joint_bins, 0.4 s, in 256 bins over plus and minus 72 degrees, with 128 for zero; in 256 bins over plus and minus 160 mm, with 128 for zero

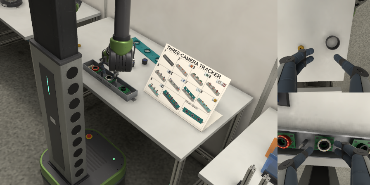R joints -47 -23 100 37 -57 111, 211 2 59, 0 -1 -100, 19 -98 1, 54, tips 0 -36 145, 12 34 147, -12 36 147. L joints 43 -16 102 -32 -110 -55, 207 417 101, 0 0 -100, -99 13 0, 52, tips 0 35 145, 12 -34 146, -12 -34 147. Torso joints 816. Base. Camera -754 -1090 1123, 58 51 -63, 70 -71 8

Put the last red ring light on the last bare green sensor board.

129 125 139 127 122 132 120 128 128 128 128 128 128 128 128 128 128 128 128 128 128 128 105 128 128 128 128 128 128 128 128 128 128 128 128 128
